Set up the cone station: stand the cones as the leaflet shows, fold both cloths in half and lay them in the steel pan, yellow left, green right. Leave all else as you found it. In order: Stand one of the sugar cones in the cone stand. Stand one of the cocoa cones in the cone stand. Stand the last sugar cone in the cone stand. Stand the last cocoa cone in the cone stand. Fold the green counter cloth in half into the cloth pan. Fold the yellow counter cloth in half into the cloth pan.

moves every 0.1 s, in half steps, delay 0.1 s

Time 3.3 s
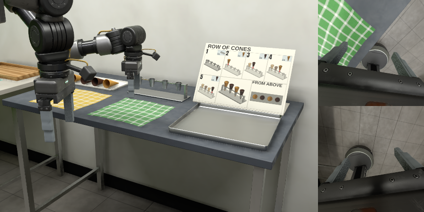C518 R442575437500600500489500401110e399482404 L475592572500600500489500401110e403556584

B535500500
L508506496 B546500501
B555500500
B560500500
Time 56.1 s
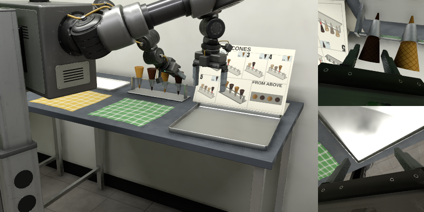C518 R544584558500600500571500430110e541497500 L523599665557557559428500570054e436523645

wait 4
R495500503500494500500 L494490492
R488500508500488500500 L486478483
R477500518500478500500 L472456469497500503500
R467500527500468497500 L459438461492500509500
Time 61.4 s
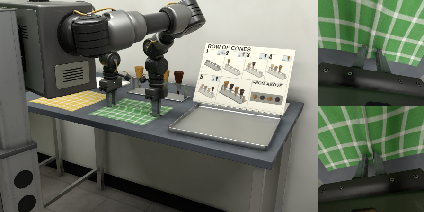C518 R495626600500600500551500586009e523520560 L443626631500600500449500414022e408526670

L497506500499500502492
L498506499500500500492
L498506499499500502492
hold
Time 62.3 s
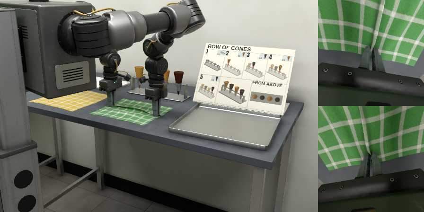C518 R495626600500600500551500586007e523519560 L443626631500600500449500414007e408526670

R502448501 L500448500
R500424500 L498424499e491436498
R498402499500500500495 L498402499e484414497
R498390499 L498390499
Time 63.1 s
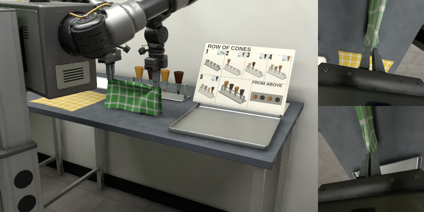C518 R494589599500600501553499585003e522492550 L444589631501600500446500416007e400496668

R461404434499542502500 L515404504500542503500
R450418422499552502500 L523416504500552500500
R441428417497558500500 L528428500500558500500e497434463
R439432423497558500500 L533432498500556500500e502430457
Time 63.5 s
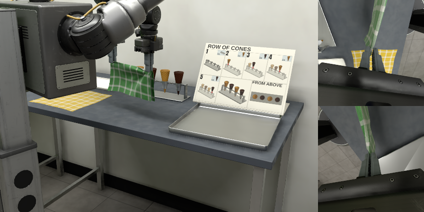C518 R485572585500600501578499563003e521480540 L448572632500600499422500438007e397484663

R441438433497552500500 L531438494500552500500e507442457
R448448444499546502500 L528446492500544500500
R461464462499534502500 L520464491500532500500
R475478477499522502500 L515478494500520500500
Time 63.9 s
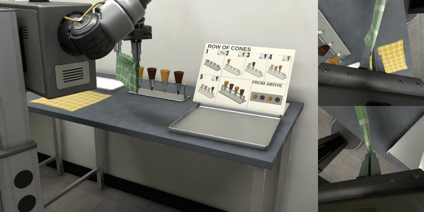C518 R475561574501600501593499536003e518471533 L453561630500600499407500464007e398474656

R486490491 L508490499
hold
hold
hold
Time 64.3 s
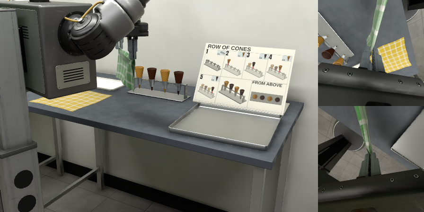C518 R473559573500600500595500532003e517470533 L454559630500600499405500468007e399473655

hold
hold
hold
hold
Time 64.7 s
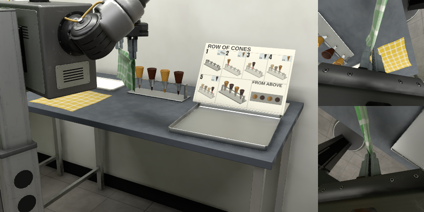C518 R473559573500600500595500532003e517470533 L454559630500600499405500468007e399474655

hold
hold
hold
hold
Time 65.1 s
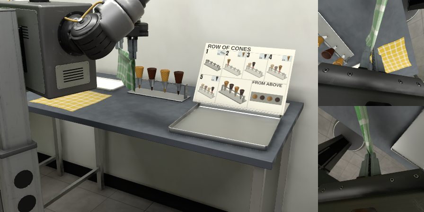C518 R473559573500600500595500532003e517470533 L454559630500600499405500468007e399474655

hold
hold
hold
hold
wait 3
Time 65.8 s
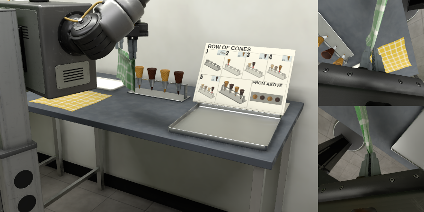C518 R473560573500600500595500532003e517470533 L454559630500600499405500468007e399474655

hold
hold
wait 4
B504500496
B514500483
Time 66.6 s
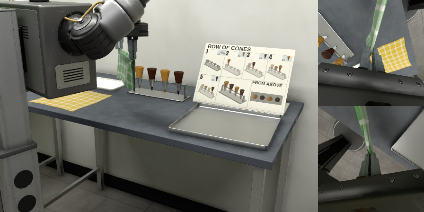C518 R473559573500600500595500532003e518470533 L454559630500600499405500468007e399474655

B529499466
R509504502 L510504503 B542498449
R514506502499502502500 B552497438
B557497432
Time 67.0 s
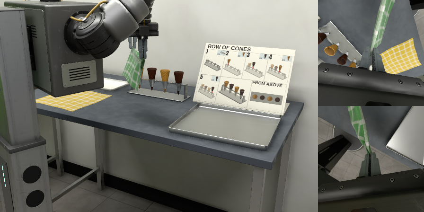C518 R490559572500600500598500519003e529470527 L479559632500600499402500481007e427474664

L504500498500502500500 B557497433
B551497440
B542498450
B528499467
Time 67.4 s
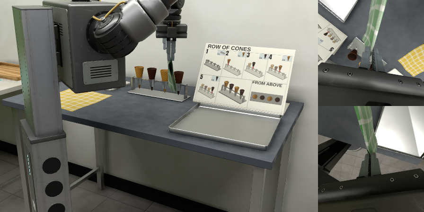C518 R513560569500600500600500501003e542470517 L512560629500600499400500500007e466474670

B512500485
R492496501 L489496501 B503500489
L486496501501498498500 B499500479
L493496499 B499500461
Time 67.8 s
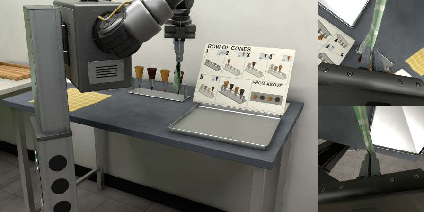C518 R515559566500600499600500496003e543470513 L517559627500600499400500504007e475474669

R504502495 B500500446
L511502493 B501500435
L507502495 B500500428
L500500497500502500500 B499500426
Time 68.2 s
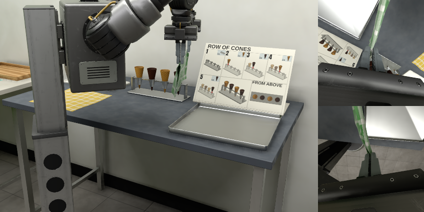C518 R517560550500600500598500478003e534470493 L530560609499600500402500521007e495474658

R493496499 L493496499 B500500428
B500500434
B500500443
L503502503 B500500455
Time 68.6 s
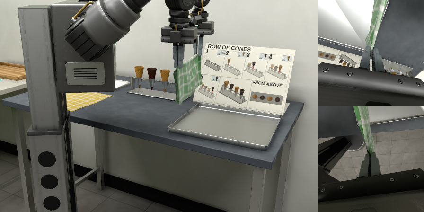C518 R514559532500600500592500460003e520470473 L538559587500600500409500540007e513474643

B500500471
R499500504 L498500506 B500500487
L496498507500498500500
hold
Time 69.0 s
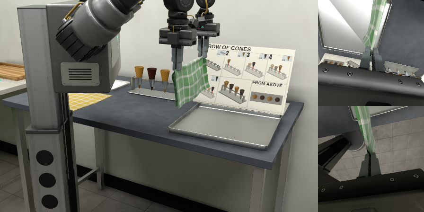C518 R512560527500600500589500455003e516470468 L539559582500600500411500545007e518474639

hold
hold
hold
hold
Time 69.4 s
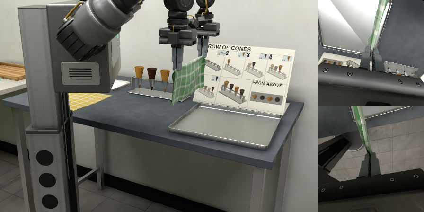C518 R513560528500600500589500455003e516470468 L540559582499600500410500544007e518474639

hold
hold
hold
hold
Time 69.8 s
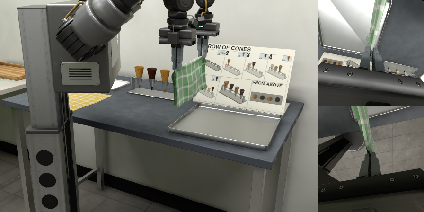C518 R513560528500600500589500455003e516470468 L539559582499600500410500544007e518474639

hold
R511504499500500497500 L511504499500500497500
R528510500 L528510500499500494500
R554520501498500493500 L554520501499500492500
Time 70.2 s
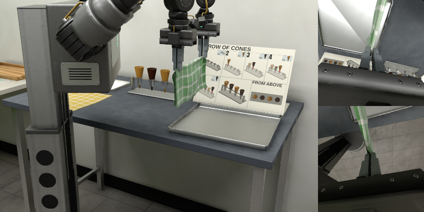C518 R515560528501600500590499456003e517471469 L542560582501600500410501544007e518474638

R578530500495500488500 L578530500496500489500
R594536500494500485500 L594536500493500486500
R599538499493500484500e523524529 L601538501492500485500
R602536499493500484500e521524531 L600538502493500484500
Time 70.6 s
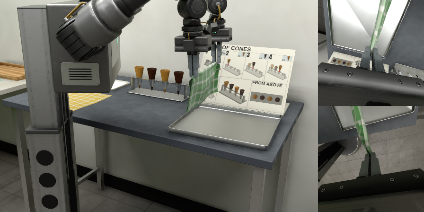C518 R532567528509600496589490456003e521476473 L559567582509600496411510544007e523481637

R601536498493500484500e523526532 L599538499493500484500
R601536498493500484500e523530532 L599536499493500484500
R602538499493500484500e523532535 L602538499493500484500
R604538500493500484500e523534535 L604538500493500484500
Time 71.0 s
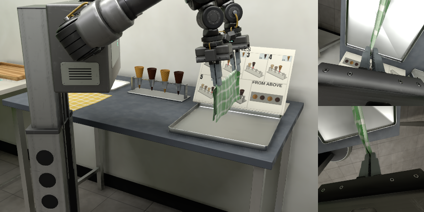C518 R552575527518598491588480457003e526482479 L578574581519598491412521544007e528489634

R604538500493500484500e523536535 L604538500493500484500
R602538499493500484500e522538536 L602538499493498484500
R602538499494500482500e519540539 L602538499493500484500
R601536498494500482500 L602536499493500484500
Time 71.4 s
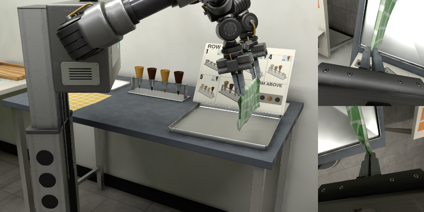C518 R572582527528595486585469458003e531489486 L599582581528595486415531542007e533499629

R597538500493500484500 L598540501493500484500
R575546507493500484500 L573548506494498485500
R544556513495500488500 L541556513495500488500
R502558520496500492500 L502556520496500492500e503530534
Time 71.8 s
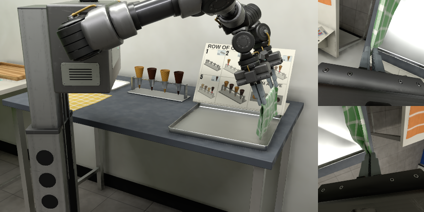C518 R587592527536591482582459460003e534499494 L614592582536592482418540541007e536511625

R470552524 L471552523e498516550
R451550524 L452550523e494508555
R450550523 L450550523500500500495
R452550523 L452550523
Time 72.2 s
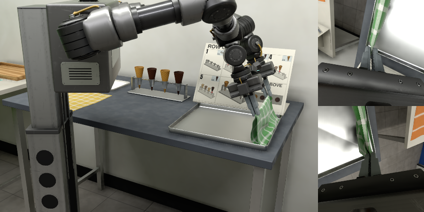C518 R580602532538591481581458460003e536505498 L606602586538591481419542540002e535514635

R454550521 L454552521500500500500
R452552523e501526530 L452552523
R450552523e500530531 L451550522e492538550
R452550523e501534530 L451548524
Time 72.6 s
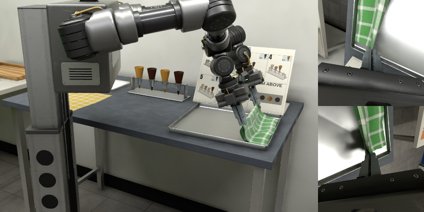C518 R570612537538591481581458460003e536511503 L597612591538591481419542540002e534519644

R452548523e501540530 L451550524
R454542521e499530530 L455542523
R456534518 L458534520
R466520516 L464520515
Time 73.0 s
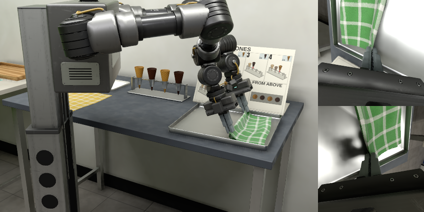C518 R562621541538591481581458460003e536518509 L588621596538591481419542540002e532524651

R473512511500500500519 L473514511500500500520
R485506506 L485506506
hold
R500500500
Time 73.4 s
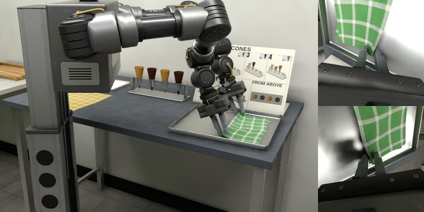C518 R558623543538591481581458460022e536519511 L585623597538591481419542540022e531525654

hold
hold
hold
hold
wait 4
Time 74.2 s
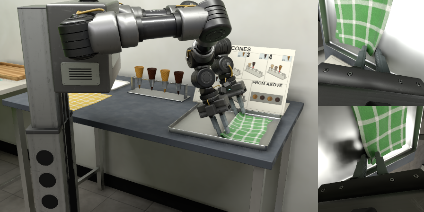C518 R558623543538591481581458460022e536519511 L585622597538591481419542540022e531525654

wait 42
L498498499
hold
hold
hold
R495490503 L493492502
R488478505 L488480505
R478458511501500498500 L480458509
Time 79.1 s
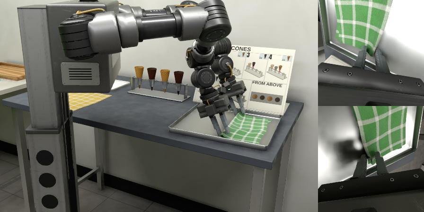C518 R558621543538591481581458460022e536518511 L584621597538591481419542540022e531523655

R474438512 L474438512
R477410512500498503500 L474410515500496503500
R487392510501492508509e482402485 L473394517502492507508e477418515
R501396514503482521500e482404462 L463400529505480519500
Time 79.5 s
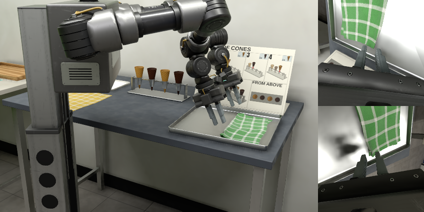C518 R553607546537591482582459460022e534505510 L579608600538591482418542539022e527512660

R512412517507470532516e488428446 L450422542509470533515
R519432524509462539500 L443438549510462542500
R524444528508460540505 L443446549510462542505
R523456529509466536500 L448454540508466538500
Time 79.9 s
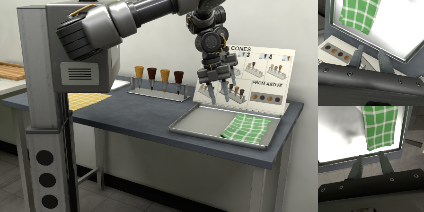C518 R555591549520598493595479478043e532494501 L570592608520598493405521522042e523499660

R517464527507472529500 L455460533507472532500
R510474519506480521500 L468470523506478524500
R505484512503488513500 L479480513504486514500
R505494504502494507500 L491492505502494507500
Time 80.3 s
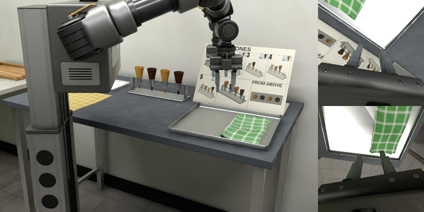C518 R558584554502600500600498495043e531493502 L562585614503600499400503506042e522495659

R502498501
R500500500500500500500 L500500500500500503500
hold
hold
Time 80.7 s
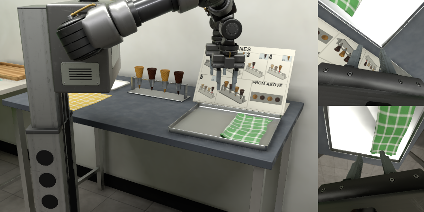C518 R559584555500600500600500496043e531493502 L561584615500600500400500504042e522495658

hold
B497500503
B490500512
B478500525
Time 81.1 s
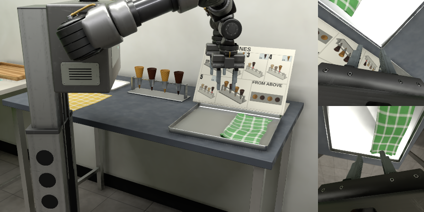C518 R558584555500600500600500497043e530493504 L561584615500600500400500504042e520495659

L492496504 B466499539
R488494505 L488494505 B455498550
L488494505 B447497560
L493496502 B439496567
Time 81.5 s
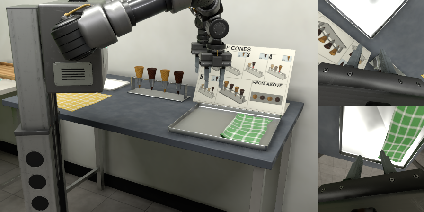C518 R542584570500600500600500509043e519493517 L537584630499600500400499492042e487495670

B435496572
R501500498 L500500497 B431495575
L497498497501498498500 B431495576
R496498499 B432495574
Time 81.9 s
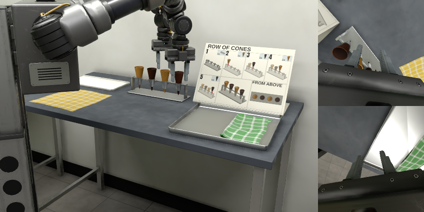C518 R509584592500600500596500530043e497493535 L491584649500600500404500471042e433495678

B436496569
B443496563
B451497554
R507502498 L507502498 B460498542
